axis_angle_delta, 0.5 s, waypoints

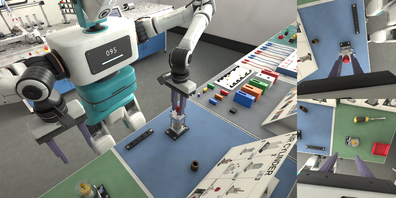R 304 -288 233, 0 0 -100, -8 -100 0, 71. L 381 135 150, 0 1 -100, -99 12 0, 33. Base. Camera 696 -318 684, -57 51 -65, 71 70 -7

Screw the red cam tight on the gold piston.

right position: 0.0 0.0 0.0; rotation: 0.36 0.68 0.64 0.1
left position: 0.0 0.1 -0.4; rotation: -0.02 -0.01 -1.00 0.4; gripper: 0.0
base: 0.0 0.0 0.0
